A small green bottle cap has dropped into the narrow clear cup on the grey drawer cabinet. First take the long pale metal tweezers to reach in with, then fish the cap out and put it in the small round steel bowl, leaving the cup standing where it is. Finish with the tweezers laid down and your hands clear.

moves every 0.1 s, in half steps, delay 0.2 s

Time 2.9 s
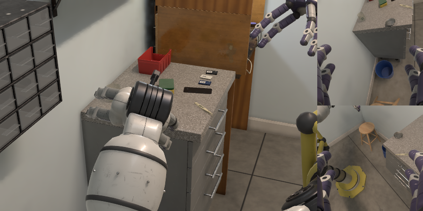C529 R610647633443563447445518581201t529383735i529616735m471616735r471384735e739679680 L480667529484558580591540490202t529617735i529383734m471383734r471617734e474694374

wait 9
R498502499t500501500i500499500m500499500r500501500
R492508500501508498500t500512500i500488500m500488500r500512500
R485516500500514494500
R479522501500522492500t500510499i500490499m500490499r500511499
R473526501503526490500t500506499i500490499m500490499r500510499
R469532500503530490500t500505500i500489500m500489500r500511500
R465536501503532488500t500506500i500488500m500488500r500512500
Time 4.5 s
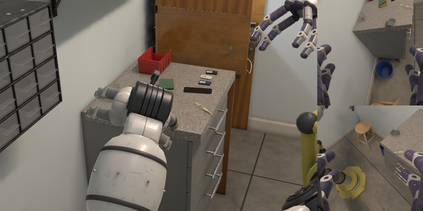C529 R606651634440566454456521587179t529397734i529602735m471602735r471398735e740677680 L480667529484558580591540490202t529617735i529383734m471383734r471617734e474694374

R465536501501534488500t500508500i500488500m500488500r500512500
R463536500501536488500t500508500i500488500m500488500r500512500
R463536498503536488500t500508500i500488500m500488500r500512500
R463538500503534488500t500508500i500488500m500488500r500512500
R461538500503534488500t500509500i500488500m500488500r500512500
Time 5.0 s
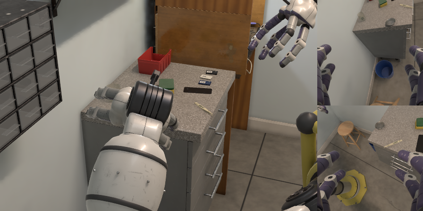C529 R596661635438574473487524596148t529409734i529583734m471583734r471417734e736673680 L480667529483558580591540490202t529617735i529383734m471383734r471617734e474694374

R461538500503534488500t500510500i500488500m500488500r500512500
R461536500503536488500t500510500i500488500m500488500r500512500e456466502
R461536500503534488500t500510500i500488500m500488500r500512500e448466500
R463536500504534486500t500510500i500488500m500488500r500512500
R463538500504534486500t500511500i500488500m500488500r500512500
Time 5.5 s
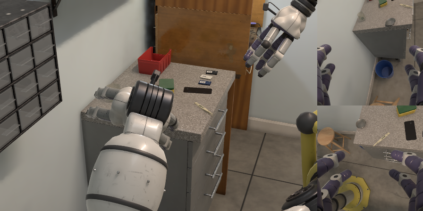C529 R586671636442581494521522595114t529424734i529564734m471564734r471436734e724666681 L480667529483558579591540490202t529617735i529383734m471383734r471617734e474694374

R459538499503534488500t500512500i500488496m500488496r500512495
R459538499503534488500t500512500i500488489m500488489r500512488
R459538499504534486500t500512500i500488480m500488480r500513478
R461538500504534486500t500512497i500488481m500488481r500511482
R458538501504534486500t500512489i500490488m500490488r500510489
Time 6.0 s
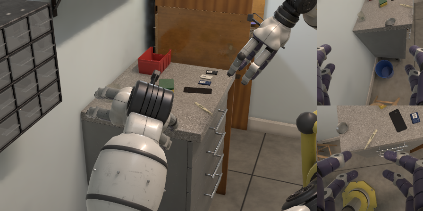C529 R576682637454588511552517584075t529443734i529543726m471543726r471457725e705659680 L480667529483558579591540490202t529617735i529383734m471383734r471617734e474693374

R458538501504534486500t500511484i500490496m500490496r500510497
R458538501504534486500t500512481i500494499m500494499r500506500e425460478
R457538499506534487500t500510487i500495500m500495500r500505500e433444473
R460534502505532489500t500508494i500497500m500497500e438436469
R460534502503528490500t500506498e446448471
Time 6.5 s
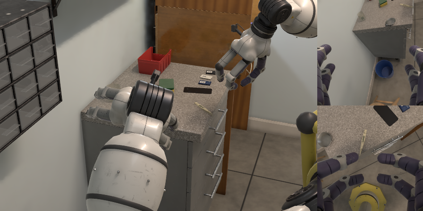C529 R566692639472593524577507563038t529464714i529528711m471528710r471472711e684650675 L480668529483559579591540490202t529617735i529383734m471383734r471617734e474693374

R455540504498520491500t500506500e445476475
R451546505494514492500t500500499i500496499m500496499r500504499
R452548508491506494500t500502500i500499500m500499500r500501500
R459542505492500498500t500503498i500495498m500495498r500505498
R466534503494498500500t500503500i500502500m500502500r500498500
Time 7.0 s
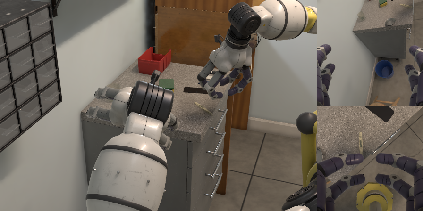C529 R555703640488596527589499546027t529472710i529524710m471524710r471476710e668646669 L480668529483558579591540490202t529617735i529383734m471383734r471617734e474694374

R472528503494500500500r500498501
R485516502i500503501m500503501
R496504501
R500498500
hold
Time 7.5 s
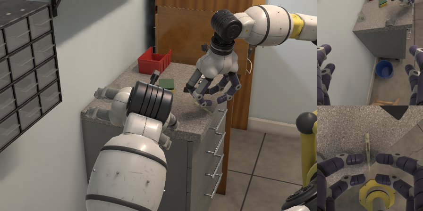C529 R548710641490597521589499545025t529475710i529525710m471525710r471475711e664650668 L480667529483558580591540490202t529617735i529383734m471383734r471617734e474694374

R498502501
R497508503495498496500
R494516507489498495500
R489522511484498491500
R488524513482496491500
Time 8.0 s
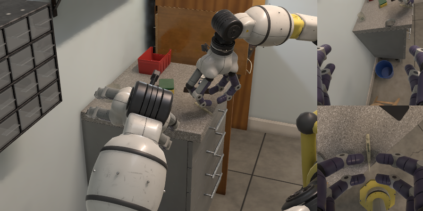C529 R548711641490598519589500546025t529475710i529526710m471526710r471475711e664651668 L480667529484558580591540490202t529617735i529383734m471383734r471617734e474694374

R488526513482496491500
R491526512486498492500
R491530510489500493500
R494534507491500495500
R496536505
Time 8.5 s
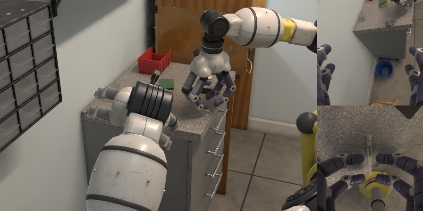C529 R546718643499600503587500549025t529475710i529526710m471526710r471475711e659658667 L480667529483558580591540490202t529617735i529383734m471383734r471617734e474694374

R499532502
R501522498
R500516500
R501512502
Rt500499501
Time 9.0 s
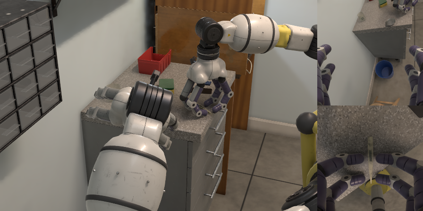C529 R545725644500600500587500549025t529475710i529526710m471526710r471475710e659662667 L480667529484558580591540490202t529617735i529383734m471383734r471617734e474694374

Rr500499501
hold
R499510502t500505501i500496501m500496501r500504501
R499506502
R500502500t500504500i500496500m500496500r500504500
R500502500t500503500i500495500m500495500r500505500
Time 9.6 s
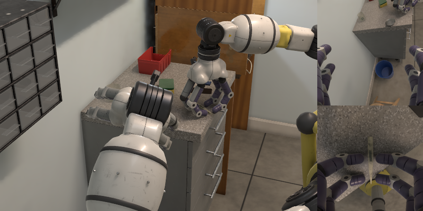C529 R545725644499600500587501549021t529477710i529524710m471524710r471476710e659662668 L480667529484558580591540490202t529617735i529383734m471383734r471617734e474694374

Rt500503500i500495500m500495500r500505500
Rt500503500i500495500m500495500r500505500
Rt500503500i500495500m500495500r500505500
Rt500504500i500495500m500495500r500505500
Rt500504500i500495500m500495500r500504500
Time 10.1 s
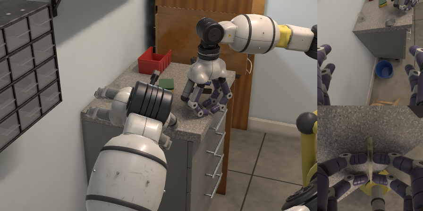C529 R545725644500600500587500549007t529483710i529516710m471516710r471484710e659661668 L480667529484558580591540490202t529617735i529383734m471383734r471617734e474694374

R500502500t500499500i500501500m500495500r500505500
Rt500500499i500498499m500499500r500501500
Rt500502498i500496497m500498498r500502498
R500502500i500495498m500497498r500503498
Rt500503499m500497498
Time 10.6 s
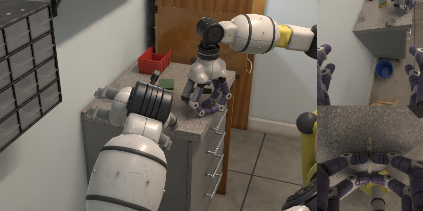C529 R545725644500600500587500549005t529483710i529515711m471512710r471489709e659661668 L480667529484558580591540490202t529617735i529383734m471383734r471617734e474694374

Rr500502499
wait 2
R500500500
R500496500
R500492500
R500486500
R500482500
R500478500
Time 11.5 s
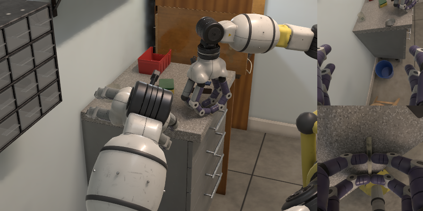C529 R545724644500600500587500549005t529484711i529515711m471511710r471489709e659661667 L480667529484558580591540490202t529617735i529383734m471383734r471617734e474694374

R500478500
R500478500
R500486500
hold
hold
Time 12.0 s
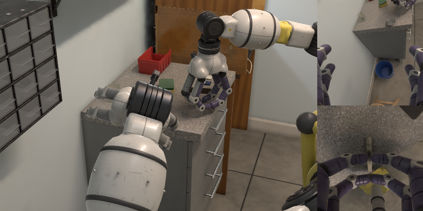C529 R545718644500600500587500549005t529484711i529515711m471511710r471489709e659658667 L480667529484558580591540490202t529617735i529383734m471383734r471617734e474694374

R500486500 L503498511499498498500t500494500i500506500m500506500r500494500e486504529
R500470500 L508494523497498497500t500488500i500512500m500512500r500488500e470514558
R500460500500498500500e500470494 L511494530497498495500t500489500i500512500m500512500r500488500e465518584
R500450500e505446491 L514492539496498493500t500492500i500511500m500511500r500489500e458524602
R500434500501498502500e509434490 L518488548494496492500t500494500i500511500m500511500r500489500e455508618
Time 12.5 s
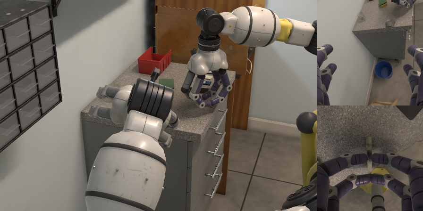C529 R545714644500600500587500549005t529484711i529515711m471511710r471489709e658655666 L481667532484559579592538490189t529607735i529393735m471393735r471607735e470696384

R500438500505492512500e523450500 L521486560492496492500t500495500i500511500m500511500r500489500
R501454498507486519500e541480515 L525484567492494492500t500494500i500511500m500511500r500489500
R501472498510480525500e553496525 L527484576491494489500t500493500i500511500m500511500r500489500
R501482498511478528500e564508532 L532478581491494487500t500492500i500511500m500511500r500489500
R504492499511478528500e568516533 L534480582491494487500t500491500i500511500m500511500r500489500
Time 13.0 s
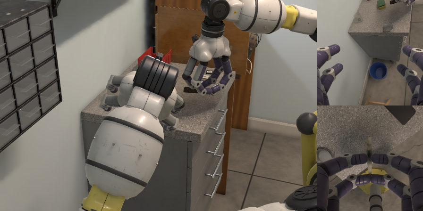C529 R544700644492600504583505556005t529484711i529515711m471511710r471489709e665644667 L487664546486565575595530492160t529596735i529410735m471410735r471590735e460694417

R501492498509476529500 L529480583493492488500t500491500i500511500m500511500r500489500
R501492496509476529500e566538532 L531482583491494487500t500491500i500512500m500512500r500488500e495448600
R501492498511476530500e564546532 L531478585493494488500t500491500i500512500m500512500r500488500e498422568
R502494499511476530500 L531478583493494488500t500491500i500512500m500512500r500488500e502426563
R502494499509476529500 L530480581495494488500t500490500i500512500m500512500r500488500e506428555
